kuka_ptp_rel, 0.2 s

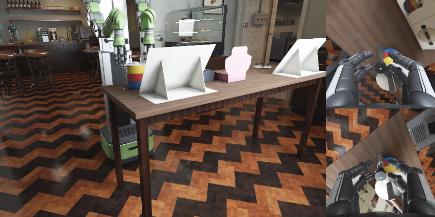R joints -2 11 40 59 124 143 -23, 569 -182 991, 0 0 -100, -86 52 0, 34, tips 18 -25 147, 18 25 146, -18 25 146, -18 -25 147. L joints -21 25 36 43 133 130 -66, 586 3 991, 0 0 -100, 77 -64 0, 34, tips 18 25 147, 18 -25 147, -18 -25 147, -18 26 147. Torso joints 827. Base. Camera 1823 -597 1160, -82 46 -34, 49 87 -2

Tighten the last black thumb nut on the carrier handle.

R: PTP_REL {A1 0.27, A2 0.28, A3 1.99, A4 -3.46, A5 1.68, A6 -2.35, A7 -16.75}
R: GRIP(34.2)
L: PTP_REL {A1 -0.18, A2 -1.09, A3 -1.59, A4 4.27, A5 -2.18, A6 2.61, A7 21.71}
L: GRIP(34.1)
L: SET_ring({ring_x 0.0, ring_y -1.8, ring_z 0.1})
